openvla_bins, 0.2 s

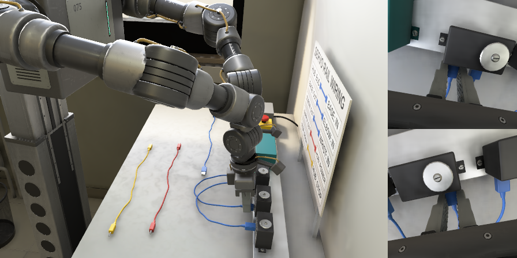R 141 202 934, 12 87 47, -14 49 -86, 15. L 163 134 1054, 11 87 48, -15 49 -86, 15. Base. Camera 681, 1 -87 -50

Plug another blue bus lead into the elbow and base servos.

133 129 127 128 128 128 0 134 128 127 128 128 128 0 128 128 128
